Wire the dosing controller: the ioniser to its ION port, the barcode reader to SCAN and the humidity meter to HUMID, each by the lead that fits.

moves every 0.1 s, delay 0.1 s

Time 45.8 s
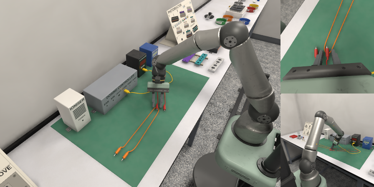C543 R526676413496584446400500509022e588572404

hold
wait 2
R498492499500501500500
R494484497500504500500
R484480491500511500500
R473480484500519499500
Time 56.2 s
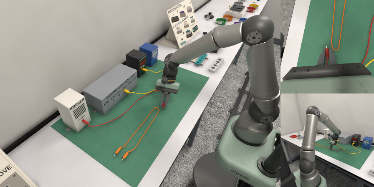C543 R533671412484591461408500538011e601563393

R469489494500531500500e502498486
R468493494500533500500
R469495494500533500500
R469497496500533500500
R470498496501533500500
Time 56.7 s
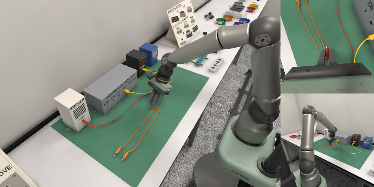C543 R518665409468591474438501579011e602562386

R470499496501533501500
R470499496500533501500
R469500497500533500500e481512469
R469501498500533500500e475517462
R467501498500533500500
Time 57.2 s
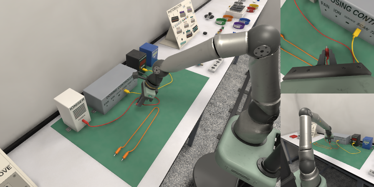C543 R500664407458591501503501600011e595565374

R465501501500532500500
R465504504501528500500
R467505506501521501500
R474504507500512501500
R483504508500505500500
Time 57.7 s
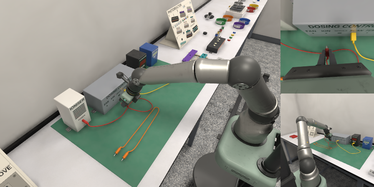C543 R481666409465591523554500584011e577581357

R492502506
hold
R500500500499500501500
hold
R500500500500500500500
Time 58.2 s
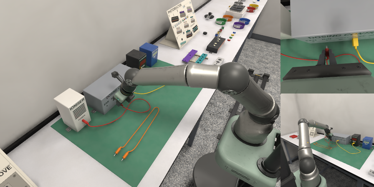C543 R476667411466591524558501581011e573585357

R500500500
R497500503
R493500507501500500500
R493500507
R495500505
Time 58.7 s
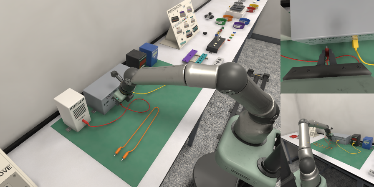C543 R475667413466591524558500581011e571586358

R495500503
R495501503
R495500504
R493499505
R491500506
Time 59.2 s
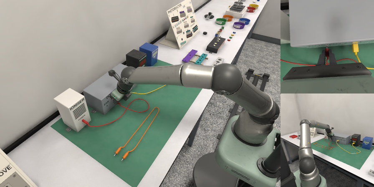C543 R472667415466591524558500581011e569588360

R490500506
hold
hold
R497500502
R500500500
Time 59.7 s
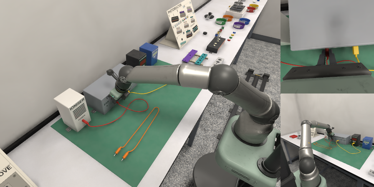C543 R471667416467591524558500581011e568590361

hold
hold
R501500500500500500517
hold
hold
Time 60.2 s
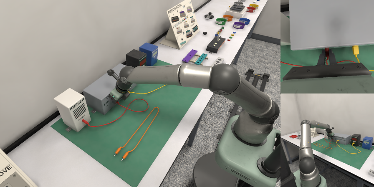C543 R471667416466591524558500581019e568589361

hold
R500498499
R502492497
R506485493500498500500
R510480483500492500500e517484495
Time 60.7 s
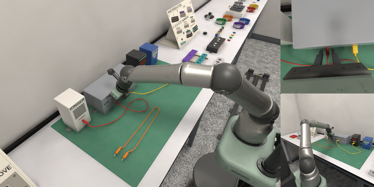C543 R472665415465591524558500582028e569588361

R511478474500484499500e522479497
R510483466500476499500e524476504
R509490462500471500500e523477510
R508495460500468500500e519482513
R507497461500468499500
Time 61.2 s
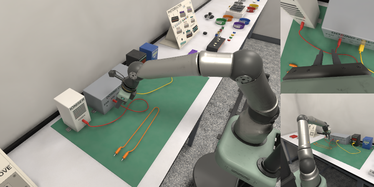C543 R477656397459591509520500598028e581576361

R506500462499468499500
R506501462499468499500
R506502462500468499500
R506503462500468500500
R506505462500468500500
